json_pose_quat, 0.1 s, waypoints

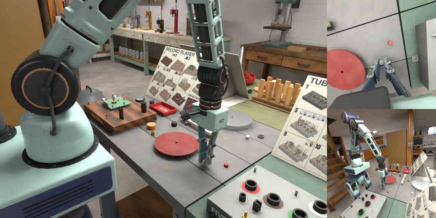R 435 -45 33, 0 0 -100, 0 -100 0, 13. Base. Camera -65 -474 487, 56 73 -40, 79 -61 0
{"arm": {"position": [0.435, -0.045, 0.033], "rotation": [0.001, -1.000, -0.002, 0.002], "gripper": 0.013}, "base": [0.000, 0.000, 0.000]}

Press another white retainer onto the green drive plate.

{"arm": {"position": [0.435, 0.019, 0.076], "rotation": [0.002, -1.000, -0.003, 0.001], "gripper": 0.000}, "base": [0.000, -0.001, -0.001]}
